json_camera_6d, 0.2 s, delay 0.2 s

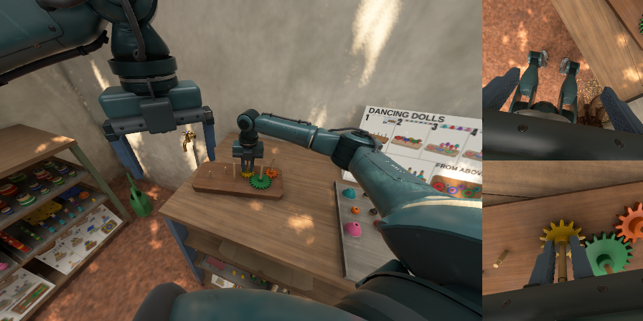R 25 34 647, 0 78 62, 100 4 -5, 21. L -112 1 278, 0 78 62, 92 -24 30, 110. Base. Camera 485, 0 -78 -62
{"right": {"position": [0.025, 0.034, 0.647], "rotation": [0.061, -0.619, 0.783, 0.998, 0.039, -0.047], "gripper": 0.021}, "left": {"position": [-0.112, 0.001, 0.278], "rotation": [-0.387, -0.572, 0.723, 0.922, -0.240, 0.304], "gripper": 0.110}, "base": [0.000, 0.000, 0.000]}

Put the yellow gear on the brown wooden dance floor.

{"right": {"position": [0.025, 0.034, 0.648], "rotation": [0.061, -0.619, 0.783, 0.998, 0.039, -0.047], "gripper": 0.036}, "left": {"position": [-0.112, 0.001, 0.278], "rotation": [-0.387, -0.572, 0.723, 0.922, -0.240, 0.304], "gripper": 0.110}, "base": [0.000, 0.000, 0.000]}
